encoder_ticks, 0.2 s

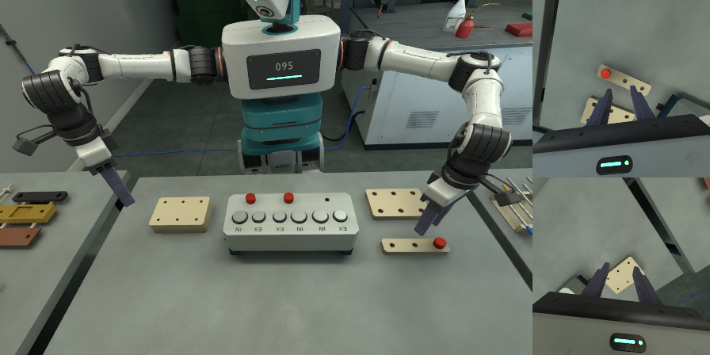R joints 131 72 -118 97 -77 100 -102, 420 -432 228, 0 0 -100, -82 -57 0, 55. L joints 89 49 -90 84 -90 90 -120, 524 308 101, 0 0 -100, 43 -90 0, 42. Torso joints 342. Base. Camera 858 -93 664, -71 1 -71, 9 99 -7
3534,2868,707,3155,1172,3181,890,55,3062,2607,1026,3003,1019,3068,683,42,342,0,0,2048

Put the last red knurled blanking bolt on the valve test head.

3534,2868,707,3155,1172,3181,890,56,3044,2620,1025,2942,1012,3051,712,42,342,0,0,2048
